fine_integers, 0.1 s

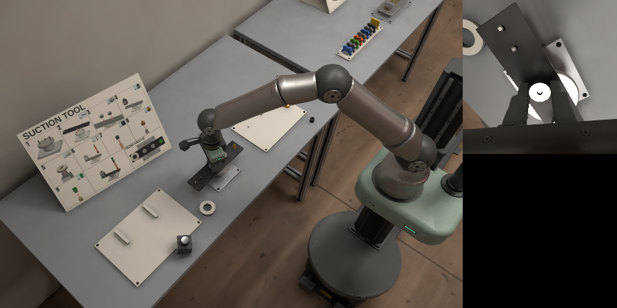R 396 -496 83, 0 0 -100, -42 -91 0, 25. Base. Camera 971 69 1249, -45 -38 -81, -66 75 1
39562,-49593,8276,-30684,6681,-7,2489,0,0,0

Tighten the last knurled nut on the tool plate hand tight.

39545,-49592,8200,-30595,7067,-1,1472,-20,0,0
